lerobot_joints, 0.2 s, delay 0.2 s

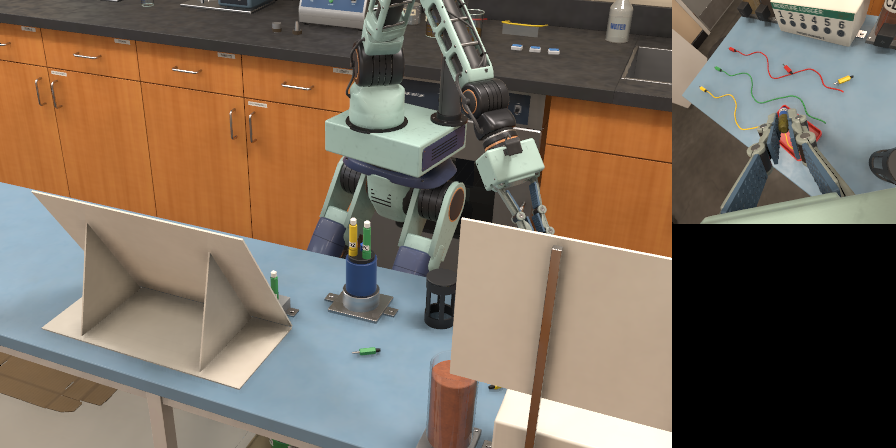R joints -47 31 13 105 -10 3 11, 368 576 975, 28 61 -74, 84 -53 -12, 12. Torso joints 336. Camera 1574 1042 1691, -70 -53 -48, -60 80 -1
{"j1.pos": -46.9, "j2.pos": 30.6, "j3.pos": 13.4, "j4.pos": 105.0, "j5.pos": -10.4, "j6.pos": 3.3, "j7.pos": 11.0, "grip.pos": 9, "t1.pos": 335.8}

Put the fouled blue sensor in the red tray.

{"j1.pos": -43.9, "j2.pos": 40.7, "j3.pos": 15.3, "j4.pos": 108.6, "j5.pos": -17.9, "j6.pos": -18.6, "j7.pos": 4.1, "grip.pos": 0, "t1.pos": 335.8}
